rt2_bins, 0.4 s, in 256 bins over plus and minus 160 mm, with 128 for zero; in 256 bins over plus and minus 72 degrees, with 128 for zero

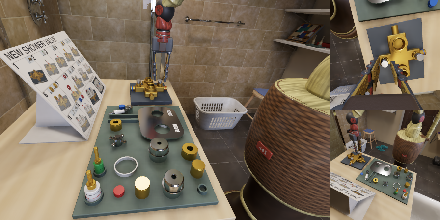R 461 -457 96, 0 0 -100, 98 -17 0, 32. Camera 631 310 372, -23 -83 -51, -97 22 8

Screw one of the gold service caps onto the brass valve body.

0 128 148 162 128 128 128 183
